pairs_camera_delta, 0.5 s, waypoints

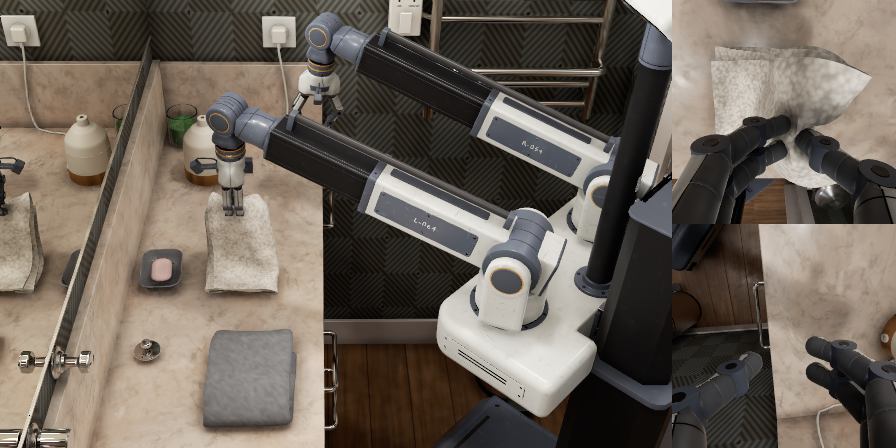R -48 -233 2050, -9 75 66, -100 -6 -7, 34, tips 0 -26 146, 12 25 147, -12 25 147. L -212 -33 1851, -2 73 68, -2 -68 73, 3, tips 0 17 145, 12 -3 145, -12 -4 146. Camera 1308, 1 -78 -63

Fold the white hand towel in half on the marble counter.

R: position x=+0 y=+0 z=+0 grip=+1 thumb thumb_x=+0 thumb_y=+0 thumb_z=+0 index index_x=+0 index_y=+0 index_z=+0 middle middle_x=+0 middle_y=+0 middle_z=+0 | L: position x=-4 y=+1 z=+67 rotation rx=+5.4 ry=+0.1 rz=+0.1 grip=-3 thumb thumb_x=+0 thumb_y=-31 thumb_z=-18 index index_x=+0 index_y=+22 index_z=-13 middle middle_x=+0 middle_y=+24 middle_z=-14
